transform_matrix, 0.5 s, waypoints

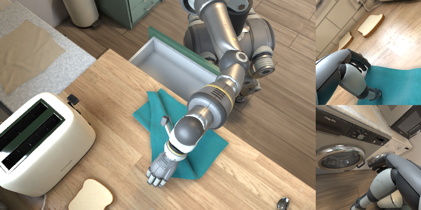R 550 22 910, 0 0 -100, 100 0 0, 81, tips 13 -10 103, 18 89 104, 3 89 105, -11 90 102, -24 88 86. L 490 814 925, 2 1 -100, -77 -64 -2, 52, tips 12 -7 105, 17 -71 105, 3 -71 105, -11 -72 102, -23 -73 91. Camera 481 965 1696, -1 -43 -90, -99 9 -4
right matrix: 0.001 1.000 0.001 0.550 1.000 -0.001 0.002 0.022 0.002 0.001 -1.000 0.910; gripper: 0.081; thumb: 0.013 -0.010 0.103; index: 0.018 0.089 0.104; middle: 0.003 0.089 0.105; ring: -0.011 0.090 0.102; little: -0.024 0.088 0.086
left matrix: 0.643 -0.766 0.016 0.490 -0.766 -0.643 0.014 0.814 0.000 -0.021 -1.000 0.925; gripper: 0.052; thumb: 0.012 -0.007 0.105; index: 0.017 -0.071 0.105; middle: 0.003 -0.071 0.105; ring: -0.011 -0.072 0.102; little: -0.023 -0.073 0.091

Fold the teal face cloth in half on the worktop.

right matrix: 0.000 1.000 0.001 0.550 1.000 0.000 0.002 0.023 0.002 0.001 -1.000 0.910
left matrix: 0.643 -0.765 0.017 0.489 -0.766 -0.643 0.015 0.814 0.000 -0.023 -1.000 0.921; gripper: 0.034; thumb: 0.014 -0.026 0.102; index: 0.017 -0.062 0.105; middle: 0.003 -0.066 0.105; ring: -0.011 -0.066 0.102; little: -0.023 -0.068 0.091
